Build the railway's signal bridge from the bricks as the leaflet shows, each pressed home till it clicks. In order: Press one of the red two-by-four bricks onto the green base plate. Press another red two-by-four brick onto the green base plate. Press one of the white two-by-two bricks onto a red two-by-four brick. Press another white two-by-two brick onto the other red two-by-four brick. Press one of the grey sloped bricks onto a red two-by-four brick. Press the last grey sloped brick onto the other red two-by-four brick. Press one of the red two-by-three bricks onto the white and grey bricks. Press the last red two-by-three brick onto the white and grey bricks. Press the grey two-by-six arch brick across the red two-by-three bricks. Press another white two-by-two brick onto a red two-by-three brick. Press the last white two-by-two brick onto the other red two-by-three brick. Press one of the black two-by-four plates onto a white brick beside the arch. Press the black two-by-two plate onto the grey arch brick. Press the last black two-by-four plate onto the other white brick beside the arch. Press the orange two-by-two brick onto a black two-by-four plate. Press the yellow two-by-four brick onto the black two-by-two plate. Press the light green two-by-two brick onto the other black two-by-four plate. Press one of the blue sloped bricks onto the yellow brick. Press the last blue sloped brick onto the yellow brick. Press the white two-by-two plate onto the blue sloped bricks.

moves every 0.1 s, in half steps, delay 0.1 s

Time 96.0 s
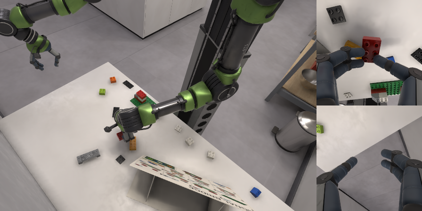C553 R388665430501600501406501465046t500467646i512531646m488531646e447579451 L483698361500600500447500585015t500516629i512484631m488484631e571620377

hold
hold
hold
hold
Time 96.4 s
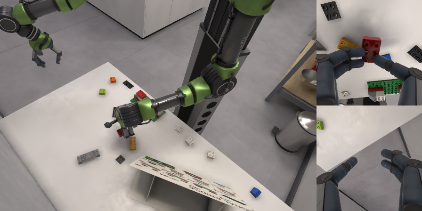C553 R388666430501600501406501465046t500467646i512531646m488531646e447578450 L482699362500600500447500585015t500516629i512484631m488484631e570620377

hold
hold
hold
hold
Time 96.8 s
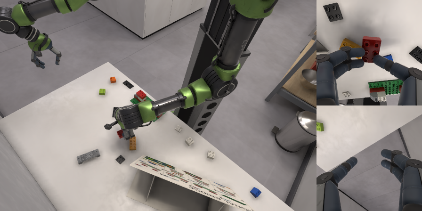C553 R388666430501600501406501465046t500467646i512531646m488531646e447578450 L483698362500600500447500585015t500516629i512484631m488484631e570620377

hold
L514494511500516500500
L530486527500532500500t500490494i500508496m500507497
L551478551500554500500
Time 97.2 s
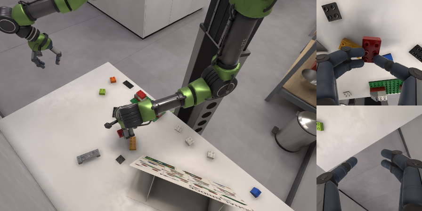C553 R388666430501600501406501465046t500467646i512531646m488531646e447578451 L484698363500600500454500589015t500516629i512484631m488484631e571620377

L567474569500568500500
L579474582500576500500
L582476585500578500500
L582478585501578499500
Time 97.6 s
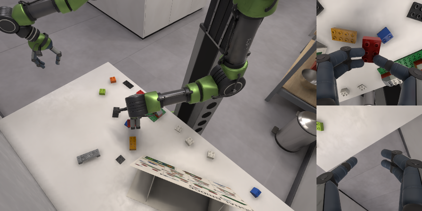C553 R388666430501600501406501465046t500467646i512531646m488531646e447578451 L496693376499600499494501600015t500516629i512484631m488484631e580618378

L581482583501576499500
L581486583501576499500
L579490582501574499500
L574496576501570499500
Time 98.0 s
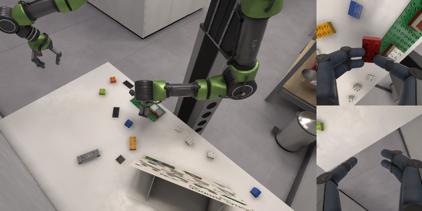C553 R388666430501600501406501465046t500467646i512531646m488531646e447578450 L510691390499600499539501592015t500516629i512484631m488484631e588616372

L567504566501562499500
L550514552501550499500
L537524537501536499500
L521536521501520499500
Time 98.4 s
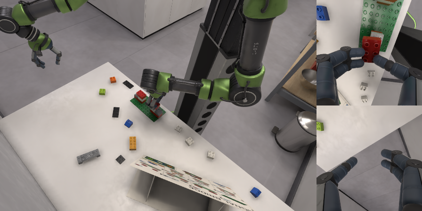C553 R388666430501600501406501465046t500467646i512531646m488531646e447578450 L519692400500600499566501575015t500516629i512484631m488484631e589616364

L511542511
L504532504
L501516501
hold
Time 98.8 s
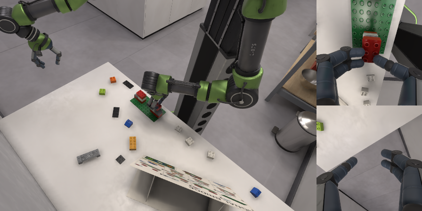C553 R388666430501600501406501465046t500467646i512531646m488531646e447578450 L521698401500600500569500572015t500516629i512484631m488484631e587616364

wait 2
L500500500
L499502499500500503500
hold
L501504499
L503506500
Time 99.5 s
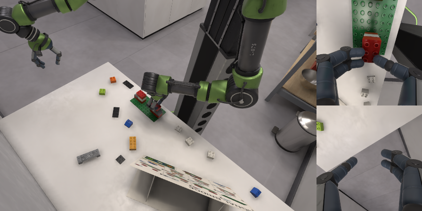C553 R388666430501600501406501465046t500467646i512531646m488531646e447578450 L520699401499600500569501572015t500516629i512484631m488484631e587616364

L503512500
L503514500
L500518500
L500524500
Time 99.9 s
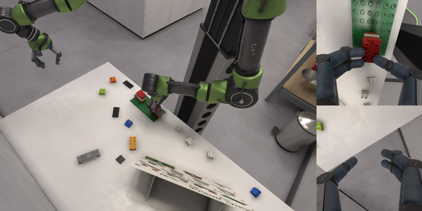C553 R388665430501600501406501465046t500467646i512531646m488531646e447578450 L520700401499600500569501572015t500516628i512484631m488484631e587616364

L500526500
L501524499
L501522499
Lt500491497m500508497
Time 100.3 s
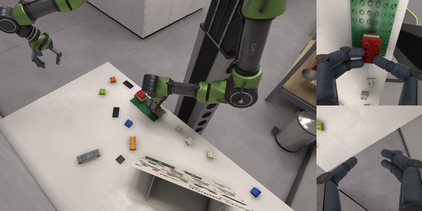C553 R388665430501600501406501465046t500467646i512531646m488531646e447578450 L520701401499600500569501572015t500516627i512484629m488484629e586616364

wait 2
L501510499t500495499i500504499m500504499
L501502499t500499500i500501500m500501500
L501498499t500501500i500499500m500499500
L503496500t500503500i500497500m500497500
L503492500t500504500i500495500m500495500
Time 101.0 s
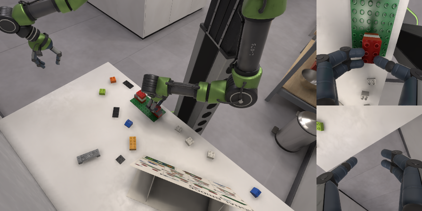C553 R388666430501600501406501465046t500467646i512531646m488531646e447578450 L520701401499600500569501572016t500517627i512484630m488484629e587617364

L501486499t500509501i500491501m500491501
L493472493500494500500t500512502i500489501m500489501
L479462482500486500500i500491501m500491501
L450462456500470500500t500506501
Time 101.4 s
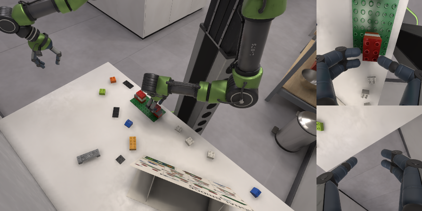C553 R388665430501600501406501465046t500467646i512531646m488531646e447578451 L519698400499600500568501573037t500527628i512474630m488474630e588616365

L424470432500458500500t500503501i500497500m500497500
L404482415500450500500
L395492407499448499500
L388500403499448499500
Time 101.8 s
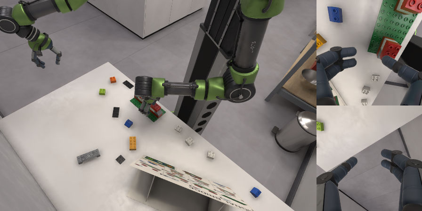C553 R388665430501600501406501465046t500467646i512531646m488531646e447578450 L506693389499600501548500588045t500531629i512470631m488470630e581618373

L385504400497448500500
L387508398499448501500
L387510398499448501500
L387514398499448501500
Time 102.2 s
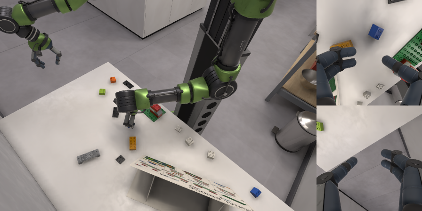C553 R388666430501600501406501465046t500467646i512531646m488531646e447578451 L486694372500600500519500598045t500531629i512470631m488470630e563621374

L387516398499448501500
L390518401499450501500
L392522404499452501500
L398526410499452501500
